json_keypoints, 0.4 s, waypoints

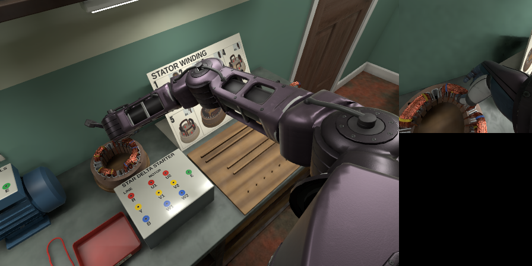R 638 -284 104, 37 9 -93, 23 -97 -1, 20, tips 13 17 105, 13 61 105, 5 37 62, -8 34 55, -18 33 50. Base. Camera 161 58 674, 32 -59 -74, -90 -43 -4
{"arm": {"points": [593.8, -295.8, 214.9, 633.3, -265.2, 104.0, 642.4, -303.6, 103.7], "thumb": [13.0, 16.9, 104.5], "index": [13.1, 61.4, 104.9], "middle": [5.5, 36.6, 62.0], "ring": [-7.9, 33.6, 55.4], "little": [-17.9, 33.1, 50.0]}, "base": [0.0, 0.0, 0.000]}

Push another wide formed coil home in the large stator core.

{"arm": {"points": [590.5, -293.1, 220.1, 630.7, -265.8, 109.2, 638.4, -297.9, 108.9], "thumb": [12.1, 20.3, 104.0], "index": [12.1, 58.0, 105.0], "middle": [5.5, 36.7, 62.2], "ring": [-8.0, 33.6, 55.5], "little": [-17.8, 33.0, 49.5]}}
